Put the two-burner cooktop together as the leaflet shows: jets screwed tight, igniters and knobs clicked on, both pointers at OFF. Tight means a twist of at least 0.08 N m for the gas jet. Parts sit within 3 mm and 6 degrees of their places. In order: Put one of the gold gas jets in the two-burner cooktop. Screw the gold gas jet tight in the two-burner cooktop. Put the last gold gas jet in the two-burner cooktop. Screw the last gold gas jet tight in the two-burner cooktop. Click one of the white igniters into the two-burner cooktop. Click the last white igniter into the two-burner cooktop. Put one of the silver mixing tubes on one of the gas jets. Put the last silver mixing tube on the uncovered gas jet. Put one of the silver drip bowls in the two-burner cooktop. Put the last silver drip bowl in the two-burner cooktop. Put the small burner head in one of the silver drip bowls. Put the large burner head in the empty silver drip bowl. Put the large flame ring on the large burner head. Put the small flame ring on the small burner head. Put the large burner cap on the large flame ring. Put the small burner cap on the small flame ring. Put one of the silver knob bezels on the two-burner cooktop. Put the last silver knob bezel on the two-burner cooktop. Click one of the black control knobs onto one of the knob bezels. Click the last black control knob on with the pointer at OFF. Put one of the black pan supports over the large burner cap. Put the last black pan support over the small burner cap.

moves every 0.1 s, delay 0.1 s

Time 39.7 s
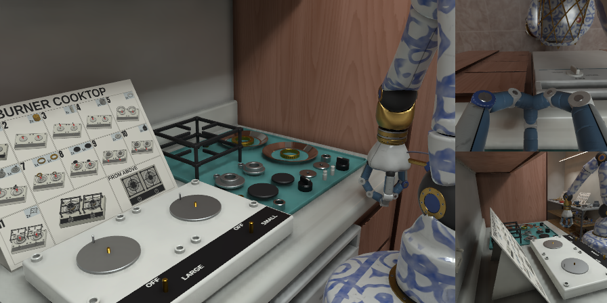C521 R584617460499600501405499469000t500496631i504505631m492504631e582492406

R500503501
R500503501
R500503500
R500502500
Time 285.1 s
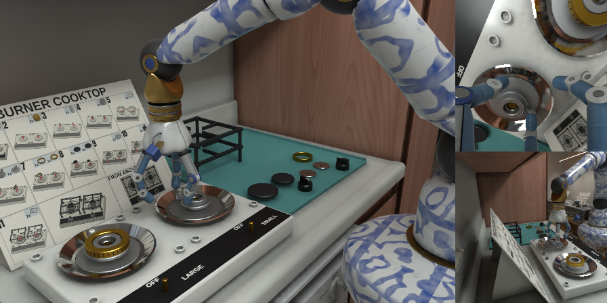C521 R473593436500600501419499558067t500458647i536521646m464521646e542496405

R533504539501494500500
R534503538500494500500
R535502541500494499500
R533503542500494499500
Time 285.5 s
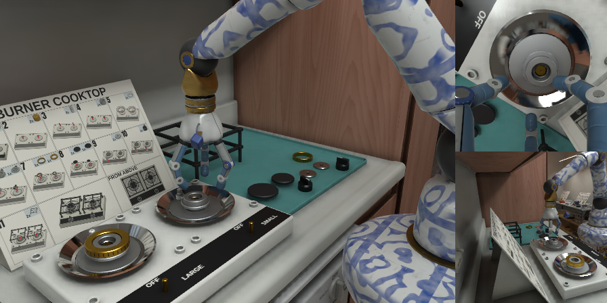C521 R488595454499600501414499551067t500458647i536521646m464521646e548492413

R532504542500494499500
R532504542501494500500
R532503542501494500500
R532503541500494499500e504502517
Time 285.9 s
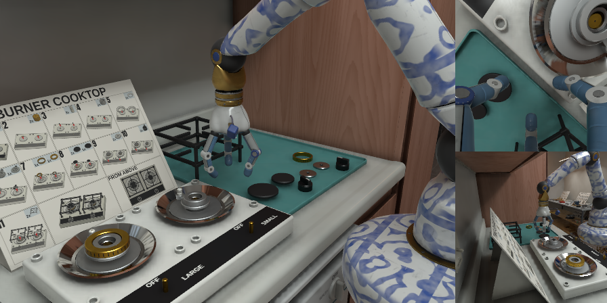C521 R502597472499600501409499542067t500458647i536521646m464521646e552491421

R532505541500494499500
R531504541500494500500
R532502542500494500500
R533502541501494500500
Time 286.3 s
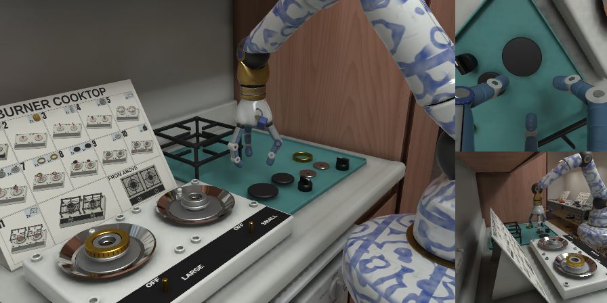C521 R516598491500600500406500533067t500458647i536521646m464521646e554493431

R533503540501495500500
R534503541501495500500
R534503542501495500500
R533503541500495500500
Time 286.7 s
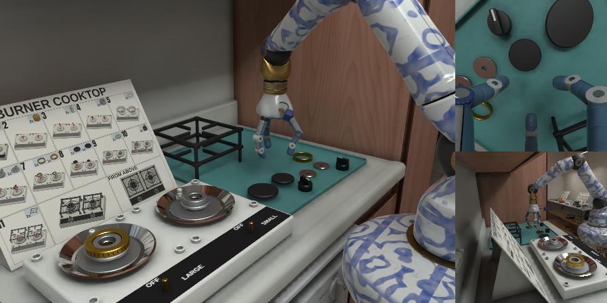C521 R530600509499600501403499526067t500458647i536521646m464521646e558497442

R532504540500496500500
R532505540501496500500
R532506540501496500500e507517526
R527513534
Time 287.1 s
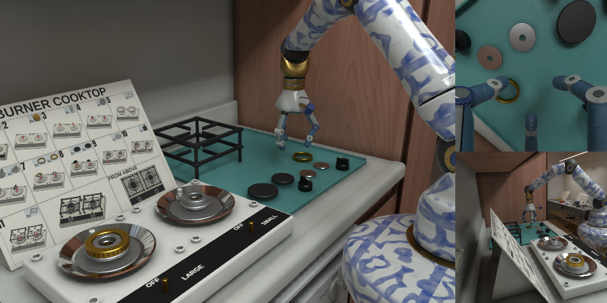C521 R546602528499600500402499519067t500458647i536521646m464521646e562504454

R520521525501499500500
R513522514
R505518504
R501510500
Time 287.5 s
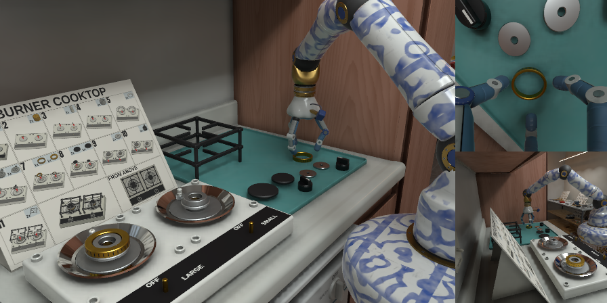C521 R550610533499600501402499518067t500458647i536521646m464521646e563510461

hold
hold
hold
R501503499
R502507498
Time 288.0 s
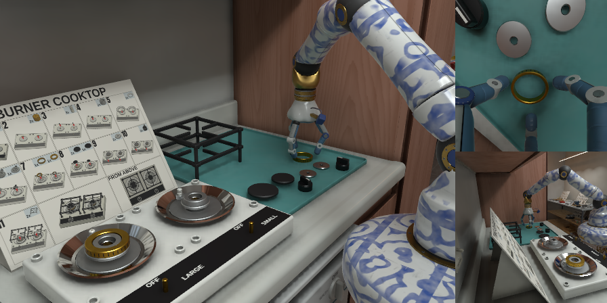C521 R550611533499600501402499518067t500458647i536521646m464521646e563510461

R501509499
R500508500
R500505500
hold
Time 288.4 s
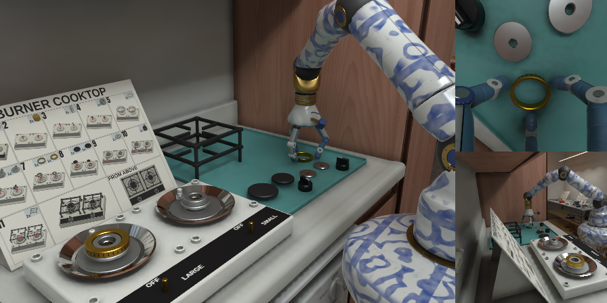C521 R551615533499600501402499518067t500458647i536521646m464521646e562511462

hold
Rt500503500i498499501m502499501
Rt500505500i496498501m504498501
Rt500505499i496498500
Rt500506500i495497500m505497500
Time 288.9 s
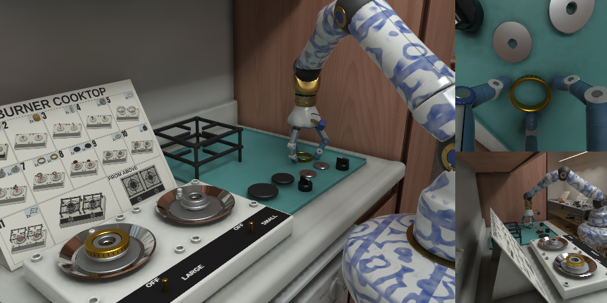C521 R551615533499600501402499518061t500461647i534519647m467520647e562511462

Rt500505500i495497500m505497500
Rt500505500m505497500
Rt500501499i498499499m502498499
Rt500505499i494497498m506496498
Rt500507498i492495497m509494497
Rm509495497
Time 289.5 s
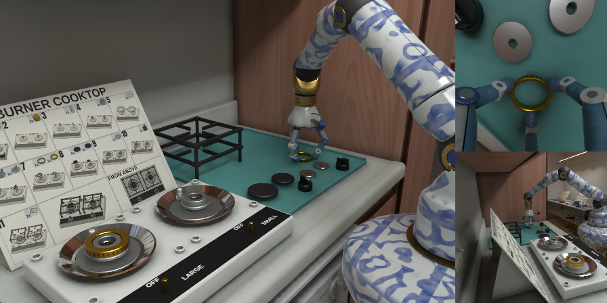C521 R551615533499600501402499518054t500465647i530517647m470518647e562511462

hold
hold
R500496500
R499491499m508495498
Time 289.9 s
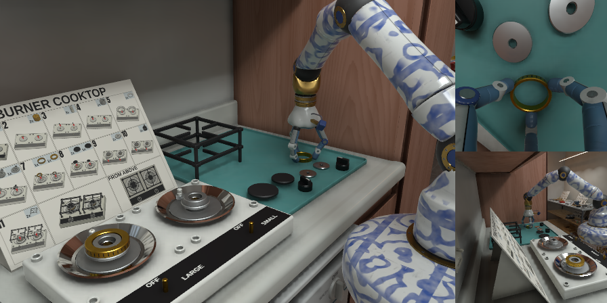C521 R551615533499600501402499518053t500466647i530517646m470518647e563511462

R495485494
R490481487
R481484475
R473488465
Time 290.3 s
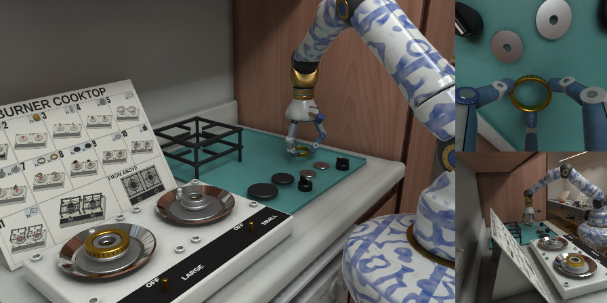C521 R544607525499600502402499518053t500466647i530517646m470518647e561505456

R469491460
R469492459
R469492459
R468490459
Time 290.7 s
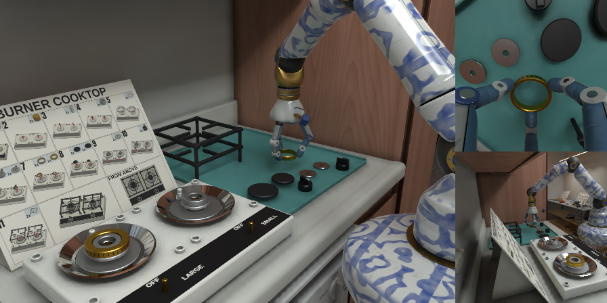C521 R533604509499600502402499518053t500466647i530517646m470518647e558497443

R467490460e491490473
R467491460
R467491459
R468491458
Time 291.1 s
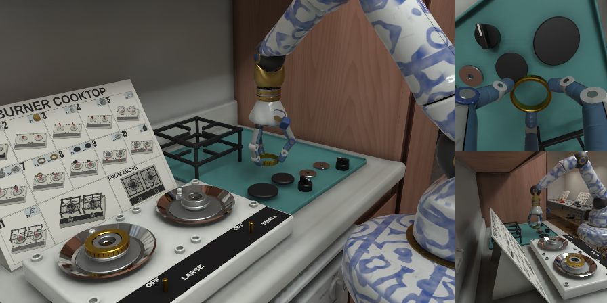C521 R518600491499600502402499518053t500466647i530517646m470518647e555493431

R468491460
R468492461
R468492461
R469491461
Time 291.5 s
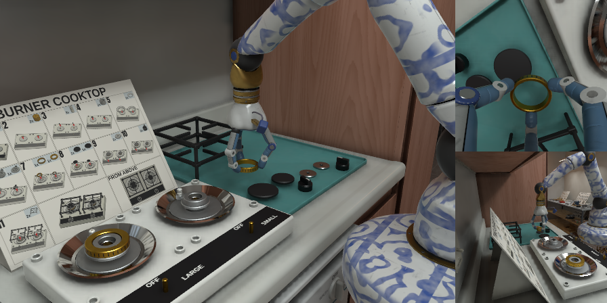C521 R504597474500600502402499518053t500466647i530517646m470518647e554491422

R468491461
R468492461
R469492460
R469492460e490503482
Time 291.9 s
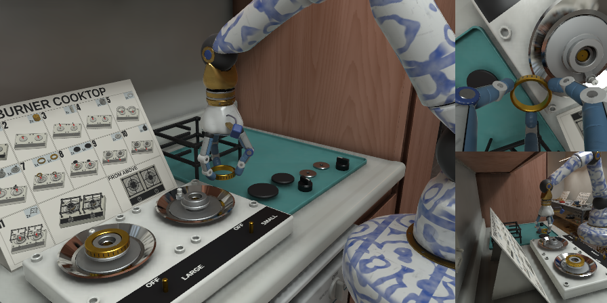C521 R491593457500600502402499518053t500466647i530517646m470518647e551491415

R471495463
R473500468
R483507481i492497498
R493511492
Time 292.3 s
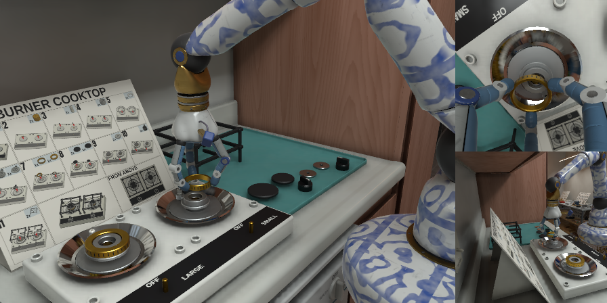C521 R480593443500600502402500518053t500466647i530517646m470518647e546493410

R499508498
R500502500
R500500501
hold
hold
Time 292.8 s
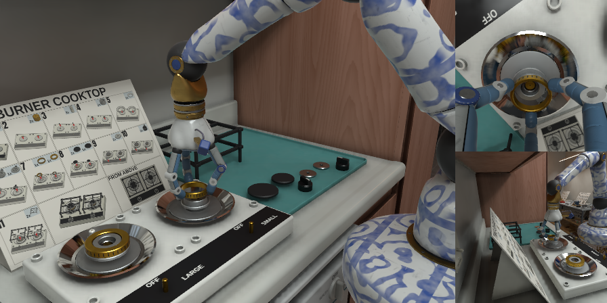C521 R479596443499600501402499518053t500466646i530517646m470518647e545494410

hold
R502501499
R503503499
R502506499
R501508499
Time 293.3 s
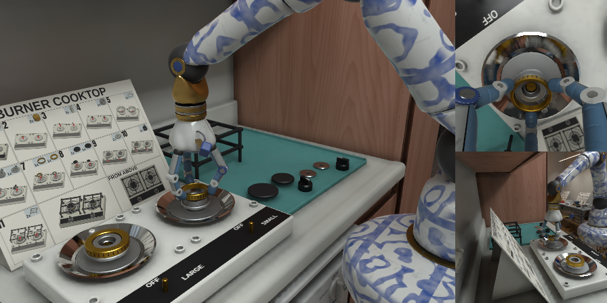C521 R480597442499600501402499518053t500466646i530517646m470518647e545494410

R500508500
R500507500
hold
R500501500
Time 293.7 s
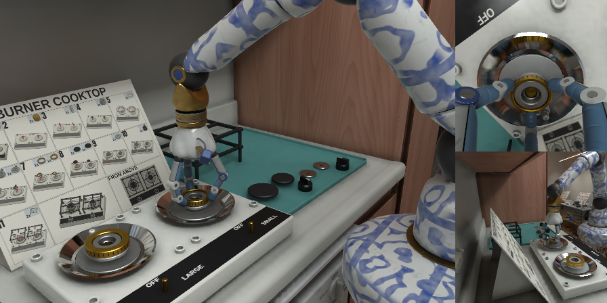C521 R480600442500600501402499518053t500466646i530517646m470518647e544495410

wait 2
R500499500t500505499i494497499m506496498
Rt500502500i498499500m502499500
R500498499t500499500i501500500m499500500
R500496500t500499500i501501500m499501500
R501488501t500498500i502501500m499501500
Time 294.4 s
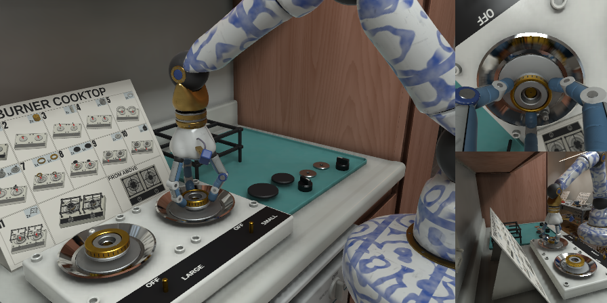C521 R480599442499600501402499518056t500464647i531518647m468518647e544495410

R505480504t500500499i499500500m501500500
R517482515t500496500i503502500m497502500
R529490527t500491500i508505500m492504500
R536500533t500486501i513507500m488507500
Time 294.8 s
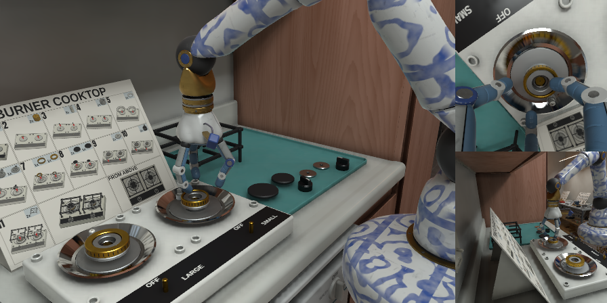C521 R487593449499600501402499518063t500460647i534520647m466520647e550491412

R539508534t500489500
R538511535
R537511535
R537512534
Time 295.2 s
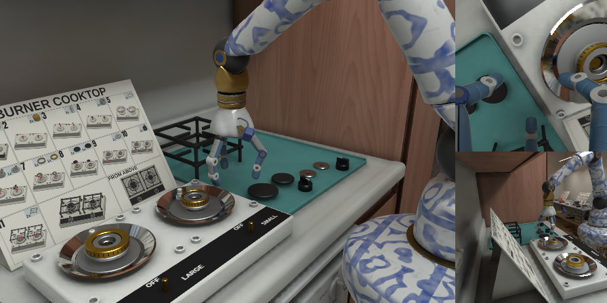C521 R503597464499600501402499518085t500449647i544525647m457525647e556488418

R535514533e503502513
R531519529
R524524521
R514523512
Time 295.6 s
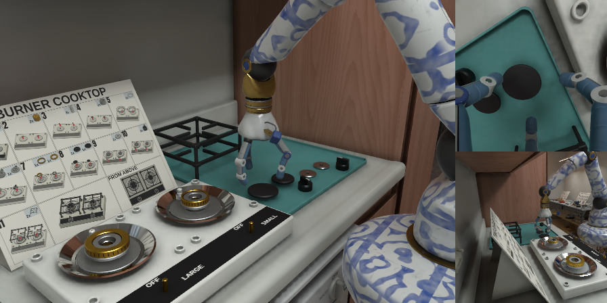C521 R516605476499600501402499518085t500449647i544525647m456526647e556490425

R505518504
R500509500
hold
hold
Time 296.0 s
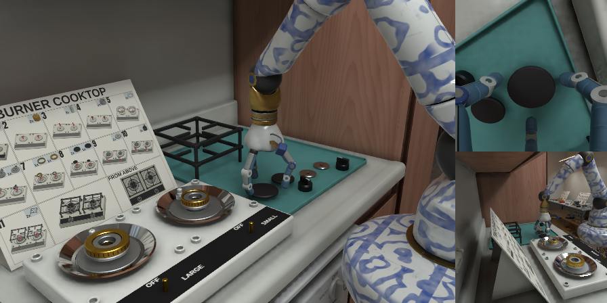C521 R518610477499600501402499518085t500449647i544525647m456526647e554492427

R500500500
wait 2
R500505500
R500510499
R500511500
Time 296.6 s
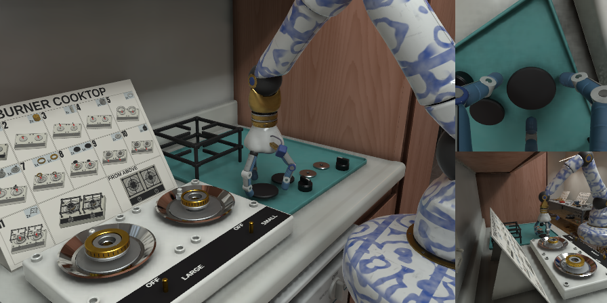C521 R518613477499600501402499518085t500449647i544525647m456526647e553493428

R500509500
R500505500
hold
hold
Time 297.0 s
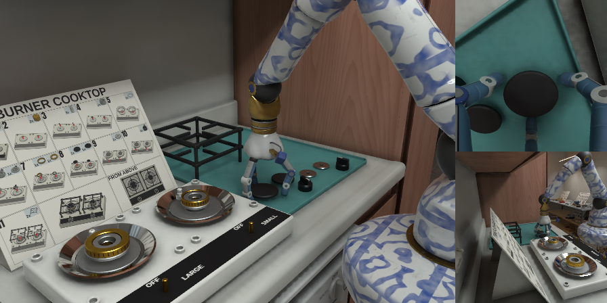C521 R518615477499600501402499518085t500449647i544525647m456526647e552494429

Rt500503500i498499500m502498500
Rt500505500i496498500m504497500
Rt500505500
R500500500t500505500i496498500m504498500
Rt500505500i496497500m504498500
Rt500505500i496497500m505497500
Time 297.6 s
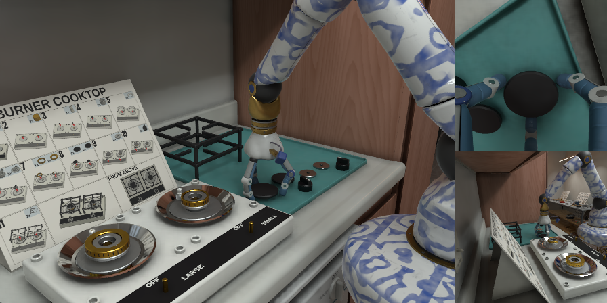C521 R518615477499600501402499518075t500455647i540523647m461523647e552494429

Rt500499500i496497500
Rt500502499i498499499m502498499
Rt500506499i493497499m507496498
Rt500509499i491496498m509495498
hold
Ri491495498
hold
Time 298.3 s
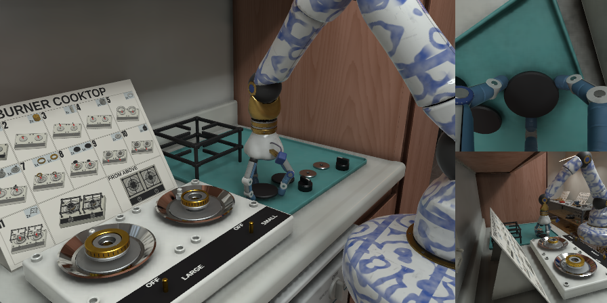C521 R518615477499600501402499518070t500457647i538522646m462522647e552494429

Ri492495499
hold
R500499500
R500495500
R500489499
R500477499
R498466497
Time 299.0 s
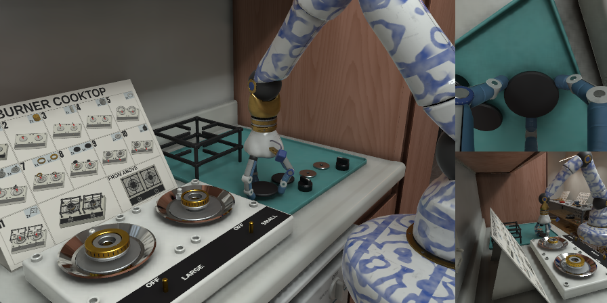C521 R518612477499600501402499518070t500457647i538522647m463522647e554492427

R489462489
R479463479
R469475470
R463488464
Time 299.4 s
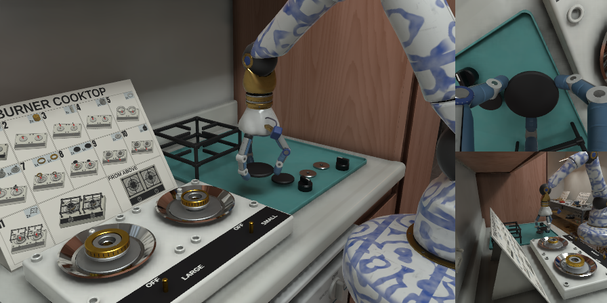C521 R511596470499600502402499518070t500457647i538522647m463522647e559487419

R461495461
R461496460
R462497460e484506484
R463498460
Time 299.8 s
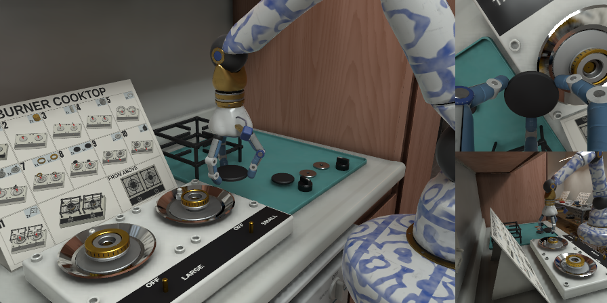C521 R494594453500600502402499518070t500458647i538522647m463522647e553489412

R463498461
R462497461
R461495461
R461494462
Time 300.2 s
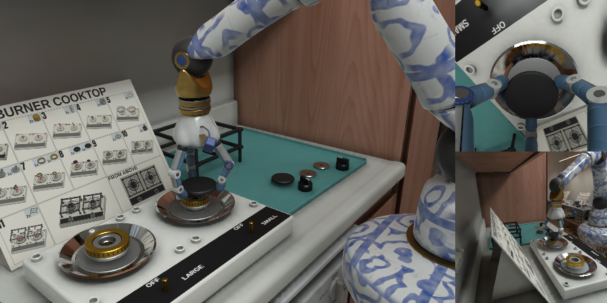C521 R478593436500600502402500518070t500458647i538522647m463522647e545494407

R461496461
R462498460
R462498461
R463497463
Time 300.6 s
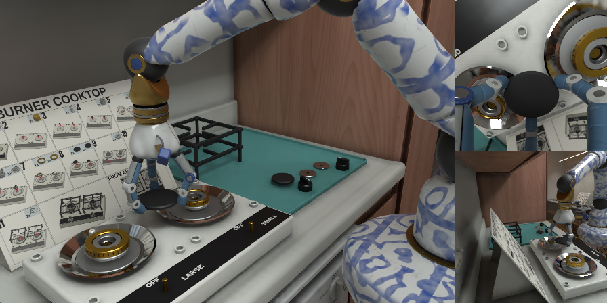C521 R461592419500600502402500518070t500458647i538522647m463522647e535502401

R464499464
R468502467
R480509478
R492513491
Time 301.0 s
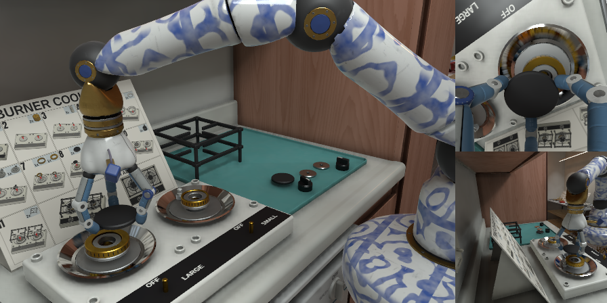C521 R447592404500600502402500518070t500458647i538522647m463522647e526513396

R498509498
hold
hold
hold
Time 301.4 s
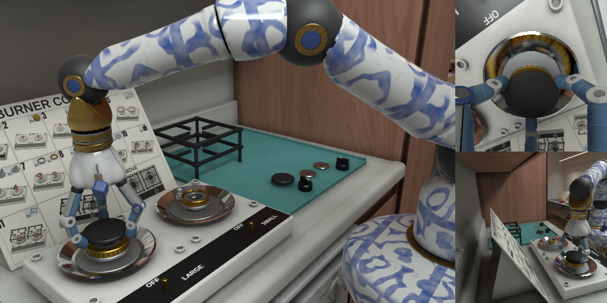C521 R446596402500600501402499518070t500458647i538522647m462522647e526514396

hold
hold
R500503500
R500507500e498503496
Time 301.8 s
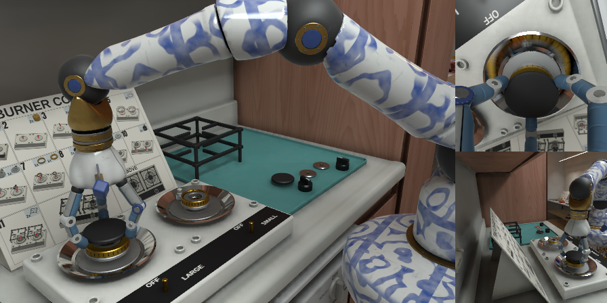C521 R446597402500600501402499518070t500458647i538522647m463522647e526514396

R500508500
R500506500
hold
R500500500
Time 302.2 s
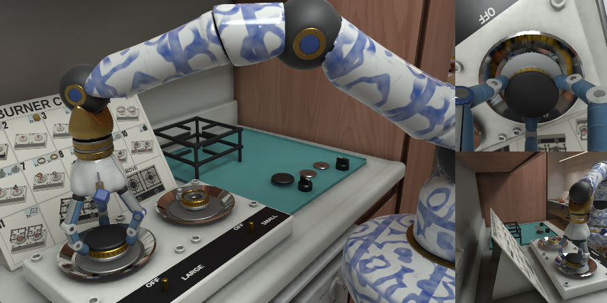C521 R446599402499600501402499518070t500458647i538521647m462522647e525515395

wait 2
Rt500503499i495498499m504497499
Rt500499500i499500500m501500500
R500499500i501500500m499501500
R500496500t500499500i502501500m499501500
R501487500t500498500i502501500m498501500
R505478504500499500500t500502500i497499500m502498500
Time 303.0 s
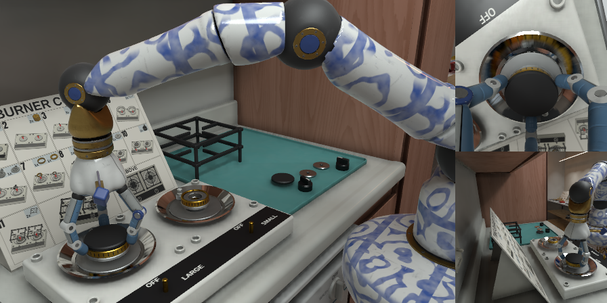C521 R446597402499600501402499518074t500455647i540522647m461523647e526514395

R517479517t500508499i490495499m509494499
R529486531500499500500t500514497i483490496m517490496
R536494539500498500500t500499500i501500500m500501500
R538500542500497499500m494504501
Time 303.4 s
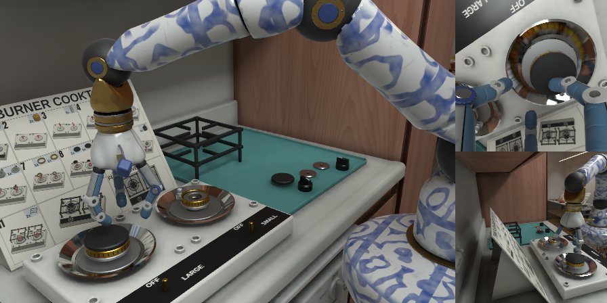C521 R456590414499600501401498516051t500465645i528516645m471516645e534503400

R537503542500496499500
R537503541500496499500
R538502540500496499500i501501500
R539502539500496499500
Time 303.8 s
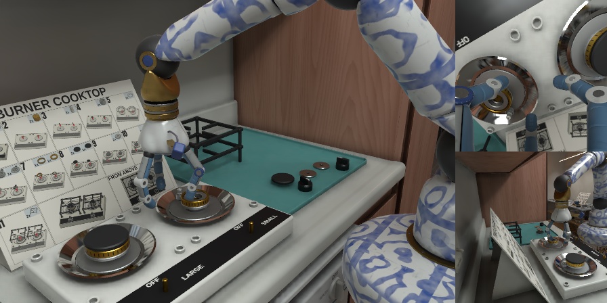C521 R473592432499600501400499510069t500457646i537521647m463522646e544494407

R539502540500496499500
R538502541501496499500e517490511
R539503541501496499500e515492511
R539505540500496499500e515493513
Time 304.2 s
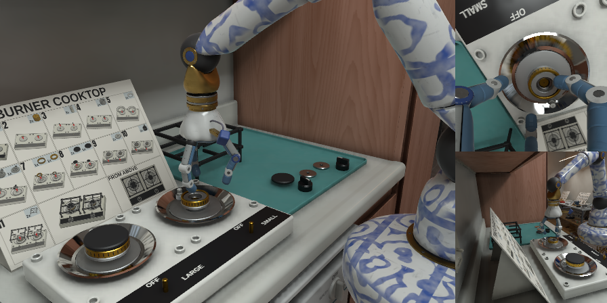C521 R489593449499600501400499504069t500457646i537521647m463522646e552490413

R538504539500496500500e514495514
R537503538500496500500
R536502539500496499500
R536501541501496499500
